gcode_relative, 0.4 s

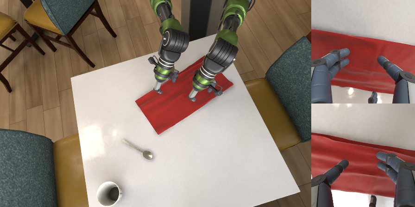R 521 95 46, -1 0 -100, -98 21 1, 60, tips 0 -40 146, 12 37 146, -12 38 147. L 493 245 46, -2 1 -100, 92 -40 -2, 60, tips 0 39 146, 12 -37 146, -12 -38 147. Camera 886 342 879, -29 -27 -92, -48 87 -10

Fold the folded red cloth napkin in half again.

T1 G91 G1 X-37.6 Y7.8 Z-6.6 A0.4 B0.2 C-11.6 S34.0
T1 M100 (thumb) 0.0 11.4 -1.9
T1 M100 (index) 0.0 -9.1 -0.8
T1 M100 (middle) 0.0 -9.1 -0.8
T2 G91 G1 X35.1 Y-9.2 Z-6.8 A0.3 B0.6 C-2.5 S34.2
T2 M100 (thumb) 0.0 -12.7 -1.9
T2 M100 (index) 0.0 9.2 -0.8
T2 M100 (middle) 0.0 9.3 -0.9
